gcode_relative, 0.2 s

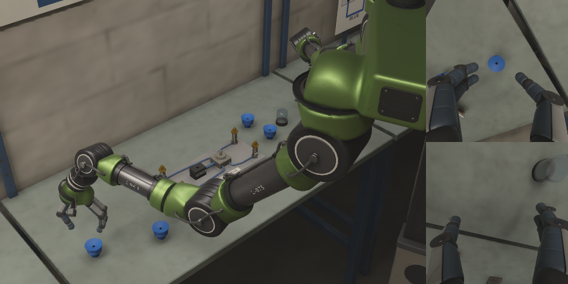R 393 -717 89, 0 0 -100, 100 0 0, 126, tips 0 -75 146, 12 74 147, -12 74 147. L 727 198 131, -6 -2 -100, 92 39 -6, 64, tips 0 41 145, 12 -40 147, -12 -40 147. Base. Camera -142 1070 1284, 38 -70 -60, -89 -46 -2

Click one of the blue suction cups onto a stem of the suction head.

T1 G91 G1 X0.3 Y0.8 Z-18.6
T2 G91 G1 X-0.8 Y0.2 Z-17.8 A0.0 B0.0 C0.0 S64.4
